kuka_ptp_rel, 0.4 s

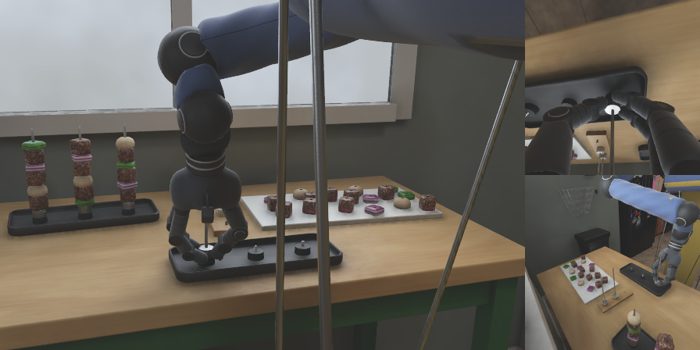R joints 62 10 -102 96 -84 -51 110, 618 76 37, 35 -11 -93, 33 95 1, 11, tips 0 -19 176, 15 8 174, -15 21 178. Torso joints 944. Camera -246 346 414, 89 -38 -26, -39 -92 2

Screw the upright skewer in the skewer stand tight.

PTP_REL {A1 6.92, A2 -6.17, A3 -9.15, A4 -3.85, A5 0.41, A6 11.77, A7 23.65}
GRIP(0.6)
SET_index({index_x 0.0, index_y 2.7, index_z 0.9})
SET_middle({middle_x 0.0, middle_y -0.9, middle_z -1.0})
